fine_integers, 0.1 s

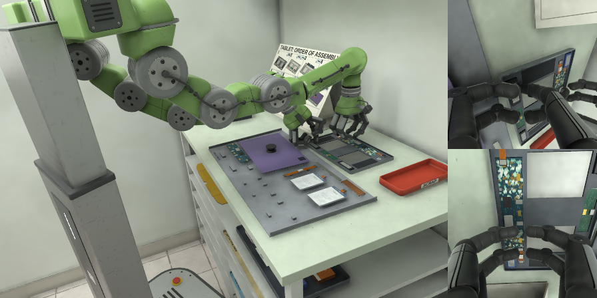R 653 -368 27, 0 0 -100, -93 38 0, 8, tips 18 -12 130, 18 11 131, -18 12 131, -18 -12 131. L 586 -278 18, 38 -37 -85, 73 -44 52, 0, tips -1 1 147, 18 -11 108, -18 -11 108, -18 11 109. Base. Camera -306 -848 540, 58 68 -45, 72 -68 -12
65338,-36756,2745,17528,-26053,61,758,1845,-1212,13046,1842,1145,13060,-1842,1216,13053,-1842,-1217,13073,58558,-27841,1817,22822,12429,2136,0,-59,145,14725,1842,-1110,10846,-1842,-1104,10824,-1842,1101,10860,0,0,0

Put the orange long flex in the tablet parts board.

65842,-36510,2240,17530,-26049,63,784,1845,-1219,13046,1842,1177,13038,-1842,1226,13056,-1842,-1172,13023,58457,-27741,65,23030,12564,2027,0,352,62,14915,1842,-1150,10844,-1842,-1081,10785,-1842,1112,10882,9,-1,-1
